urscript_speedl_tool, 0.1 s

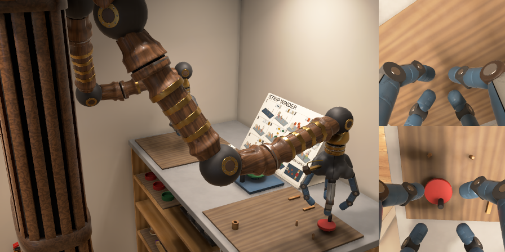R 438 717 1157, -1 100 0, 28 0 96, 74, tips 0 -47 179, 47 0 179, 0 46 179, -46 0 179. L -30 718 1785, 0 100 0, -75 0 -66, 33, tips 0 26 178, 27 0 179, 0 -26 178, -27 0 179. Base. Camera 826, 0 36 93, 100 1 0

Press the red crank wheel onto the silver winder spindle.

speedl(in_tool([-0.014, -0.010, 0.040, -0.01, 0.03, -0.37]), a=5) # right
rq_move(159) # right
set_thumb([0.000, 0.000, 0.000]) # right
set_index([0.000, 0.000, 0.000]) # right
set_middle([0.000, 0.000, 0.000]) # right
set_ring([0.000, 0.000, 0.000]) # right
speedl(in_tool([0.000, 0.000, 0.000, 0.00, 0.00, 0.00]), a=5) # left
rq_move(212) # left
set_thumb([0.000, 0.000, 0.000]) # left
set_index([0.000, 0.000, 0.000]) # left
set_middle([0.000, 0.000, 0.000]) # left
set_ring([0.000, 0.000, 0.000]) # left
set_base([0.000, 0.000, 0.00])
